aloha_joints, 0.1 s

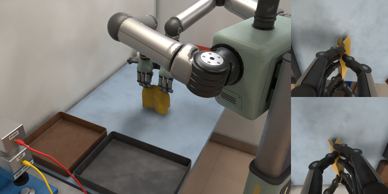R joints 102 12 -109 106 -70 4 72, 457 -5 154, 3 1 -100, -38 93 0, 0, tips 0 -12 145, 23 -6 144, 0 6 147, -23 -2 146. L joints 101 11 -112 84 -70 14 -85, 552 36 154, -3 -1 -100, 37 -93 0, 2, tips 0 14 145, 23 3 145, 0 -5 146, -23 1 145. Torso joints 780. Base. Camera -369 875 933, 61 -55 -56, -67 -74 0
[1.760, 0.193, -1.962, 1.472, -1.230, 0.247, -1.477, 0.01, 0.000, 0.014, 0.145, 0.023, 0.003, 0.145, 0.000, -0.005, 0.146, -0.023, 0.001, 0.145, 1.776, 0.201, -1.909, 1.855, -1.220, 0.072, 1.255, 0.00, 0.000, -0.012, 0.145, 0.023, -0.006, 0.144, 0.000, 0.006, 0.147, -0.023, -0.002, 0.146, 0.780, 0.000, 0.000, 0.000]

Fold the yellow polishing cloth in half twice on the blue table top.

[1.781, 0.192, -1.969, 1.479, -1.227, 0.267, -1.470, 0.00, 0.000, 0.003, 0.140, 0.023, 0.006, 0.144, 0.000, 0.002, 0.144, -0.023, 0.003, 0.144, 1.811, 0.196, -1.926, 1.862, -1.199, 0.101, 1.265, 0.00, 0.000, 0.000, 0.139, 0.023, -0.007, 0.144, 0.000, -0.002, 0.144, -0.023, -0.007, 0.144, 0.782, 0.000, 0.000, -0.001]
